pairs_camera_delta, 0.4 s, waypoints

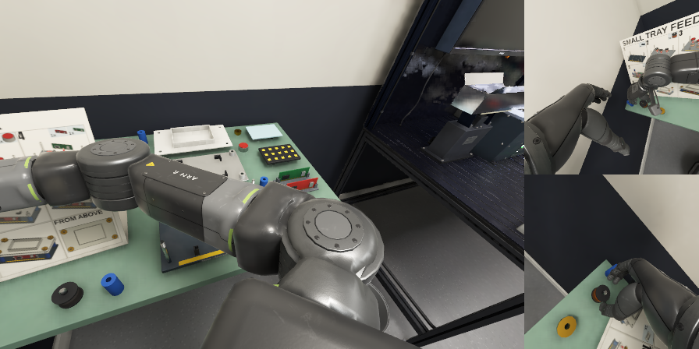R -595 233 294, -11 74 67, -80 33 -50, 48, tips 15 15 124, 23 78 126, 6 78 126, -10 40 66, -21 39 60. L -478 108 63, -11 73 67, 92 34 -22, 96, tips 15 12 123, 21 -106 124, 4 -106 125, -13 -107 122, -28 -104 102. Base. Head -67 40. Camera 488, 11 -73 -67

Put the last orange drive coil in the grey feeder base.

R: position x=-1 y=+12 z=+12 grip=-9 thumb thumb_x=+0 thumb_y=+5 thumb_z=+0 index index_x=+0 index_y=-6 index_z=+0 middle middle_x=+0 middle_y=-5 middle_z=+0 ring ring_x=+0 ring_y=+0 ring_z=+0 little little_x=+0 little_y=+1 little_z=+0 | L: position x=+0 y=+0 z=+0 | base forward=+0 left=+0 turn_left=+0.0
